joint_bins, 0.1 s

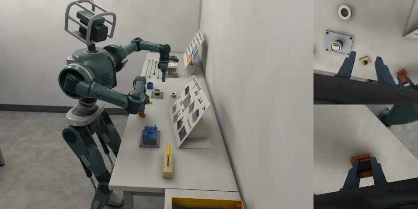R joints 69 -9 -94 97 -111 92 39, 262 135 33, 0 1 -100, -93 37 0, 23. L joints 114 86 -107 121 -85 96 50, 344 379 178, 0 0 -100, 25 -97 0, 42. Torso joints 419. Base. Camera 793 -1294 851, -25 86 -45, 96 29 2

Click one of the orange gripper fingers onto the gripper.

130 128 131 130 130 130 129 1 128 128 128 128 128 128 128 98 128 128 128 128
